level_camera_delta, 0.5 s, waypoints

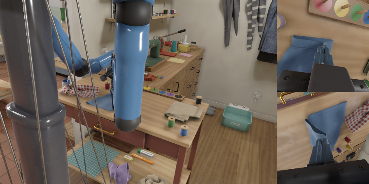R -97 449 1029, -14 88 46, -82 -36 44, 4. L -6 526 1269, 33 94 3, 85 -28 -45, 5. Base. Camera 1419, 3 42 91, 100 -7 0

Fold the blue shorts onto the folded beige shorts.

R467522524497497507496 L474535514491502488495 B500500500
